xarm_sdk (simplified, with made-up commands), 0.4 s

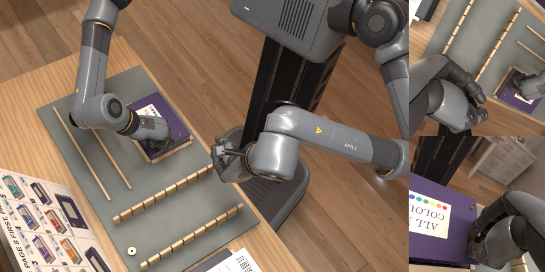R 425 -111 58, -4 3 -100, -77 63 5, 3, tips 18 38 122, 25 59 124, 6 57 124, -14 43 56. L 432 85 257, -50 -79 -36, -34 -20 92, 5, tips 17 -36 124, 24 -58 124, 6 -58 124, -14 -58 121. Camera 903 356 1091, -47 -31 -83, -63 77 6
right.set_servo_cartesian([425.1, -110.8, 58.5, 176.9, 0.1, -129.5])
right.set_gripper_position(31)
right.move_thumb(17.6, 38.3, 122.1)
right.move_index(24.6, 59.0, 123.9)
right.move_middle(5.6, 57.4, 123.9)
right.move_ring(-13.5, 42.6, 56.2)
left.set_servo_cartesian([432.3, 84.7, 257.0, 111.3, -9.6, -35.8])
left.set_gripper_position(48)
left.move_thumb(16.7, -35.8, 123.6)
left.move_index(24.5, -57.6, 124.3)
left.move_middle(5.6, -57.9, 124.5)
left.move_ring(-13.5, -57.9, 121.3)

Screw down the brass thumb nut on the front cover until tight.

right.set_servo_cartesian([422.6, -110.1, 56.6, 176.6, 0.0, -129.4])
right.set_gripper_position(0)
right.move_thumb(18.6, 47.2, 119.1)
right.move_index(24.6, 54.0, 121.9)
right.move_middle(5.6, 53.8, 122.3)
right.move_ring(-13.4, 42.3, 56.7)
left.set_servo_cartesian([431.9, 84.9, 257.2, 111.3, -9.6, -35.8])
left.move_thumb(17.3, -36.4, 123.2)
left.move_index(24.3, -57.0, 124.5)
left.move_middle(5.6, -58.0, 124.5)
left.move_ring(-13.9, -57.8, 121.3)
